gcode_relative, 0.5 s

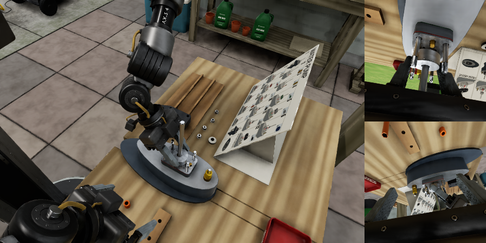R 469 -9 992, 17 56 -81, -96 29 0, 110. L 512 186 923, 61 -11 -78, 18 98 0, 47. Base. Camera 602 -128 1468, -18 61 -77, 94 34 5

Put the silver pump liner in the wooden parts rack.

T2 G91 G1 X0.1 Y0.9 Z15.2 A0.0 B0.0 C0.0 S36.7
